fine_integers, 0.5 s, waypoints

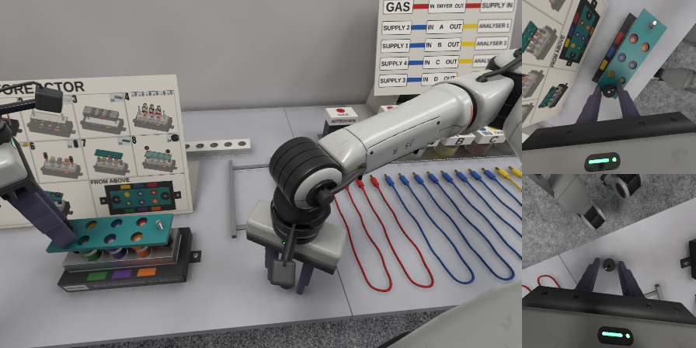R 301 -159 16, 0 0 -100, 77 64 0, 44. L 487 162 123, 0 0 -100, -94 -34 0, 38. Base. Head -25 43. Camera 145 -35 449, 67 -31 -68, -42 -91 0
30097,-15876,1554,13262,28445,-3,4378,48709,16180,12337,-25698,18016,-11,3751,0,0,0,-4352,7432

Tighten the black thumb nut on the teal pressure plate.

30095,-15878,1550,13291,28428,-23,4379,48714,16160,12358,-23239,21095,-24,1551,0,3,0,-4350,7432
